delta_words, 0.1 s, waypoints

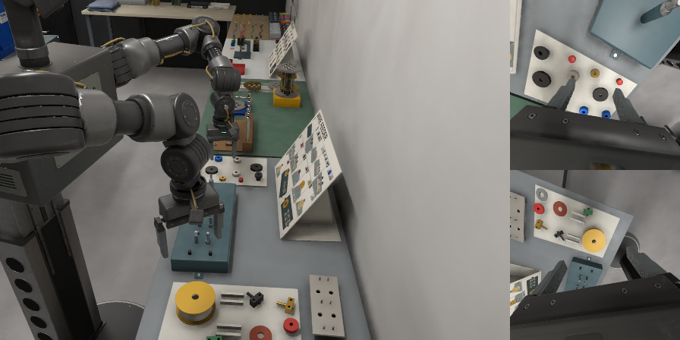R -109 583 613, 0 100 0, -86 0 -51, 110. L -87 738 1227, 0 100 0, -97 0 -23, 70. Camera 1705, 2 54 84, 100 -4 0

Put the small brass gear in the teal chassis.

R right 0 ccw 1 L down 5 cw 2 close 4
